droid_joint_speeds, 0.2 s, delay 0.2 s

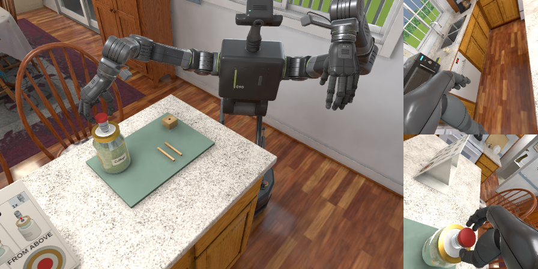R joints 140 51 -111 62 -104 92 -127, 572 -505 250, 0 0 -100, 65 -76 0, 46, tips 15 16 124, 24 77 126, 5 76 125, -10 42 58, -22 41 52. L joints 134 27 -72 64 -98 106 -145, 542 188 378, 0 0 -100, -100 0 0, 96, tips 15 12 123, 21 -106 124, 4 -106 125, -13 -107 122, -28 -104 102. Torso joints 208. Base. Camera 1244 -86 832, -73 -9 -68, -12 99 0

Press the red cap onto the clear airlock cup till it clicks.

[0.25, 0.17, 0.02, 0.04, -0.05, 0.18, -0.23, 0.49, 0.000, 0.000, 0.000, 0.000, 0.000, 0.000, 0.000, 0.000, 0.000, 0.003, -0.003, 0.008, -0.002, -0.001, 0.009, 0.00, 0.00, 0.00, 0.00, 0.00, 0.00, 0.00, 0.00, 0.000, 0.000, 0.000, 0.000, 0.000, 0.000, 0.000, 0.000, 0.000, 0.000, 0.000, 0.000, 0.000, 0.000, 0.000, 0.000, 0.000, 0.000, 0.00]
